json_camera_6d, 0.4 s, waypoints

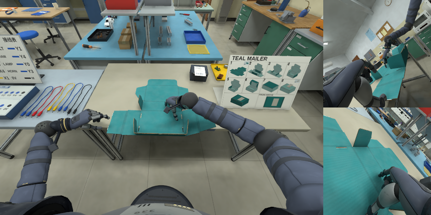R 54 22 729, -2 61 79, -48 -70 53, 77, tips 14 -19 119, 15 103 124, 6 44 75, -10 40 66, -22 39 60. L -291 79 615, 65 23 73, -65 67 36, 43, tips 16 -7 120, 15 -87 120, 6 -44 74, -10 -40 66, -21 -39 59. Base. Head 2 50. Camera 586, 0 -64 -77
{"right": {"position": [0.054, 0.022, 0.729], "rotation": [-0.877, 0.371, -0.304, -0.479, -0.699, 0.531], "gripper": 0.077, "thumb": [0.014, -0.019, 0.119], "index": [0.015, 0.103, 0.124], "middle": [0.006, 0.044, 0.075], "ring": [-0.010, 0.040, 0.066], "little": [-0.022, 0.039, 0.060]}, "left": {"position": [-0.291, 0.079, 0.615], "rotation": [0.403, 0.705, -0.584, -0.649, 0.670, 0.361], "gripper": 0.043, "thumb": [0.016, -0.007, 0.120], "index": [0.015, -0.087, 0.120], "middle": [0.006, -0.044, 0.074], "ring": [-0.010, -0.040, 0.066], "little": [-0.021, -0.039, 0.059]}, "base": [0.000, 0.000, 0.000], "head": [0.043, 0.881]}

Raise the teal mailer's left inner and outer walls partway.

{"right": {"position": [0.056, 0.036, 0.738], "rotation": [-0.876, 0.373, -0.306, -0.482, -0.675, 0.558], "gripper": 0.062, "thumb": [0.014, -0.016, 0.120], "index": [0.018, 0.092, 0.127], "middle": [0.006, 0.044, 0.075], "ring": [-0.010, 0.040, 0.066], "little": [-0.021, 0.039, 0.060]}, "left": {"position": [-0.287, 0.091, 0.631], "rotation": [0.402, 0.707, -0.582, -0.650, 0.668, 0.362], "gripper": 0.043, "thumb": [0.015, -0.007, 0.120], "index": [0.015, -0.087, 0.120], "middle": [0.006, -0.044, 0.075], "ring": [-0.010, -0.040, 0.067], "little": [-0.021, -0.039, 0.060]}, "base": [0.000, 0.000, 0.000], "head": [0.043, 0.881]}
